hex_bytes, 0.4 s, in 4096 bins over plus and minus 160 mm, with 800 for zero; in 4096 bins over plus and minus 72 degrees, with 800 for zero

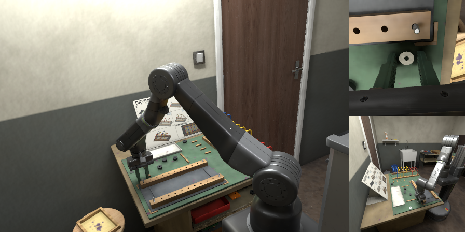R -213 668 933, 0 100 0, -90 0 -43, 30. Base. Camera 690, -4 37 93, 99 10 0

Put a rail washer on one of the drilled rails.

7FE8037FF800800800C21800800800
